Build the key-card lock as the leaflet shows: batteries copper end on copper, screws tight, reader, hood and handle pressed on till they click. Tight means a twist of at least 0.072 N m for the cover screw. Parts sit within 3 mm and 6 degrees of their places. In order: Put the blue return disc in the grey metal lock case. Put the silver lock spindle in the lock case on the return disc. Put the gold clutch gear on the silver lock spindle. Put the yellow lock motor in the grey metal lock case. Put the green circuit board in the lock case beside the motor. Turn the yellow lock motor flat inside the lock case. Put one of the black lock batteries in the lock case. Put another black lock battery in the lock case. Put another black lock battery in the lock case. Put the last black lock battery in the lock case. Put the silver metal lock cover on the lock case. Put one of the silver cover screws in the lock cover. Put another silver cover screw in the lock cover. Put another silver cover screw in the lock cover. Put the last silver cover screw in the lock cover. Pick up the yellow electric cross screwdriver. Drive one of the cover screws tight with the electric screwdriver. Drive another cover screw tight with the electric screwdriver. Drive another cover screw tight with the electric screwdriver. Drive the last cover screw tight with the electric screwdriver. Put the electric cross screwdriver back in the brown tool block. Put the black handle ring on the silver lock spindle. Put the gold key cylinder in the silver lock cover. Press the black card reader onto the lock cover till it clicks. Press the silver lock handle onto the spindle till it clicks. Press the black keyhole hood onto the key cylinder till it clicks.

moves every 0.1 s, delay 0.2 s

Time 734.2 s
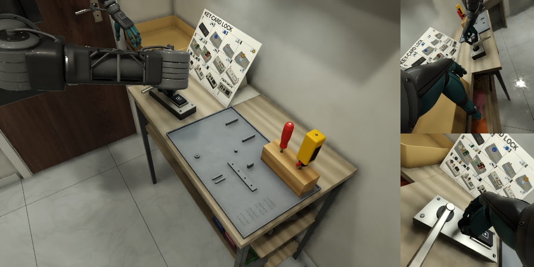C545 R467678499500600501577499564021t515528624i524564625m506563625r490543556e480593405 L410656570500600500416500554096t515512623i521394624m504394625r487393622e311582559

hold
R500499500
R500498500
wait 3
R500499500
R500500500t502515496i499493498m500493497
Rt500505499i500498499m500498499
Rt500499500i500501500m500501500
Rt500497500i500503500m500503500
hold
hold
Rm500502500r500500501
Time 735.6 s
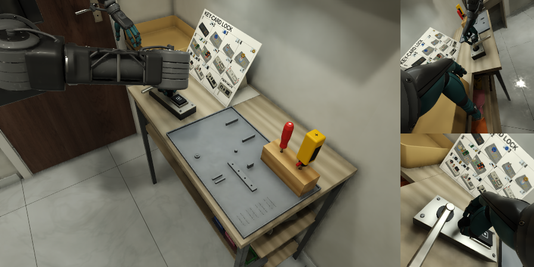C545 R467678498500600501577499564027t515525624i524568625m506567625r490543556e480593405 L410656570500600500416500554096t515512623i521394624m504394625r487393622e311581559

R500501500r500498505
Rr500497506
Rr500498507
hold
Rr500500503
Rr500500502
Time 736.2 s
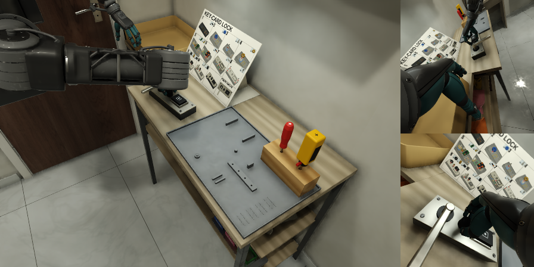C545 R467678498500600501577499564028t515525624i524568625m506569625r490540564e480593405 L410656570500600500416500554096t515512623i521394624m504394625r487393622e311581559

R500497500
R500482500
R501466499t500493500i500507500m500507500e507480495
R504459494t500484500i500516500m500516500e509474491
R508460487
R515468475
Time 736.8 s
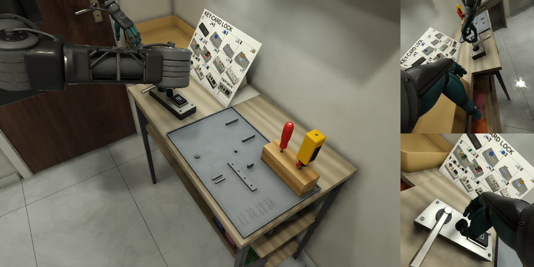C545 R467669498500600501577499564036t515521624i524572625m506573625r490540566e482587402 L410656570500600500416500554096t515512623i521394624m504394625r487393622e311581559

R521477466
R522483465e508485460
R518486470e505484467
R512491480e503490475
R506495489
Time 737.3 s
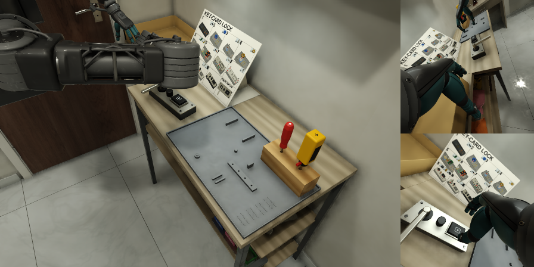C545 R476655484501600501577499564060t515509624i524584625m506584625r490540566e487577384 L410656570501600500416500554096t515512623i521394624m504394625r487393622e311581559

R503498495
hold
hold
hold
hold
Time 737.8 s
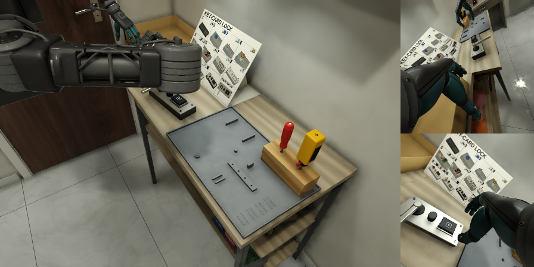C545 R478653479500600501577499564060t515509624i524584625m506584625r490540566e487577380 L410656570500600500416500554096t515512623i521394624m504394625r487393622e311582559

hold
hold
hold
hold
hold
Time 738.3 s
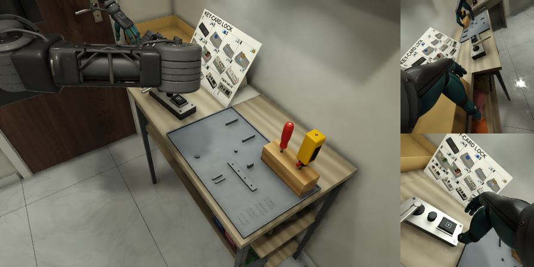C545 R478653479500600501577499564060t515509624i524584625m506584625r490540566e487577380 L410656570500600500416500554096t515512623i521394624m504394625r487393622e311582559

hold
hold
hold
hold
hold
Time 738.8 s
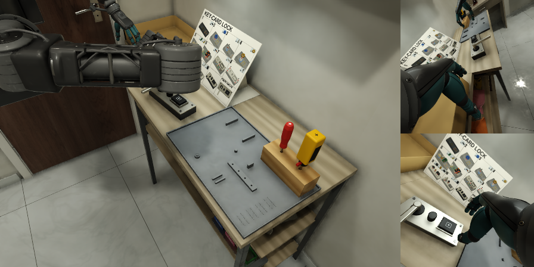C545 R478653479500600501577499564060t515509624i524584625m506584625r490540566e487577380 L410656570500600500416500554096t515512623i521394624m504394625r487393622e311582559

done
